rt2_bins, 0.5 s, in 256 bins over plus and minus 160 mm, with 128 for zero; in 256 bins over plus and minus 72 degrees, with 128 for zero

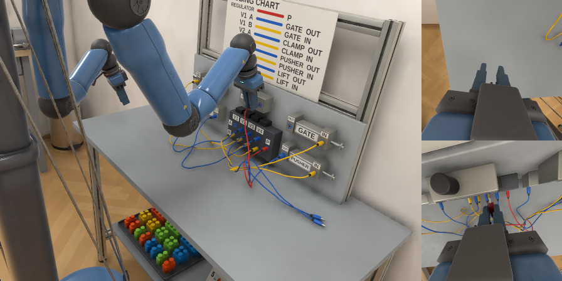R 617 -97 235, 35 0 -94, 0 -100 0, 12. L 386 380 128, 34 -7 -94, -19 -98 0, 25. Base. Camera -245 -858 702, 59 65 -48, 77 -64 8

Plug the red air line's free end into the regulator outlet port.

0 132 128 128 128 128 128 254 128 128 128 128 128 128 186 128 128 128
